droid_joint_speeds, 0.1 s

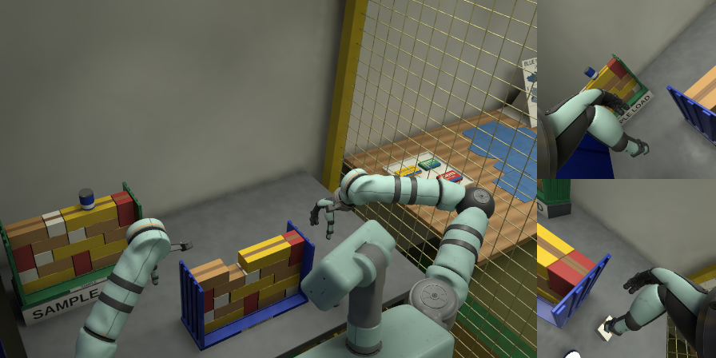R joints 106 90 -77 122 111 -83 92, 484 -232 209, -10 17 -98, 99 -9 -11, 61, tips 13 3 105, 18 76 106, 4 76 105. L joints 70 68 -13 115 122 -134 99, 498 258 276, 0 -8 -100, -100 1 0, 62, tips 13 -2 105, 18 -76 106, 3 -76 105. Torso joints 198. Base. Camera -393 556 1188, 67 -46 -58, -53 -84 5

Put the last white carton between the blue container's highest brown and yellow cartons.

[-0.59, 0.26, -0.16, 0.39, -1.14, 0.53, 0.44, 0.24, 0.000, 0.000, 0.000, 0.000, 0.000, 0.000, 0.000, 0.000, 0.000, 0.00, 0.00, 0.00, 0.00, 0.00, 0.00, 0.00, 0.23, 0.000, 0.000, 0.000, 0.000, 0.000, 0.000, 0.000, 0.000, 0.000, 0.000, 0.000, 0.000, 0.00]
